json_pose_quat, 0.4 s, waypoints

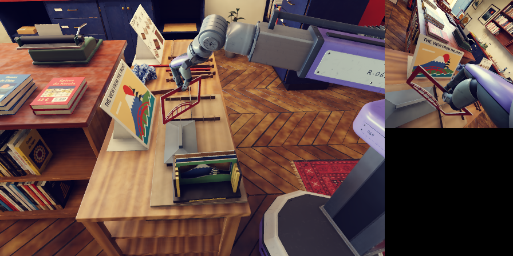R 648 -361 280, -3 -5 -100, 56 -83 2, 0, tips 15 40 122, 21 54 121, 4 54 123, -12 53 120, -28 51 106. Base. Camera 781 267 680, -19 -71 -68, -96 27 -1
{"arm": {"position": [0.648, -0.361, 0.280], "rotation": [0.018, 0.957, 0.290, -0.023], "gripper": 0.000, "thumb": [0.015, 0.040, 0.122], "index": [0.021, 0.054, 0.121], "middle": [0.004, 0.054, 0.123], "ring": [-0.012, 0.053, 0.120], "little": [-0.028, 0.051, 0.106]}, "base": [0.000, 0.000, 0.000]}

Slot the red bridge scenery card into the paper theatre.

{"arm": {"position": [0.641, -0.250, 0.290], "rotation": [0.009, 0.992, 0.128, -0.014], "thumb": [0.016, 0.045, 0.120], "index": [0.021, 0.052, 0.119], "middle": [0.004, 0.052, 0.123], "ring": [-0.012, 0.052, 0.119]}}
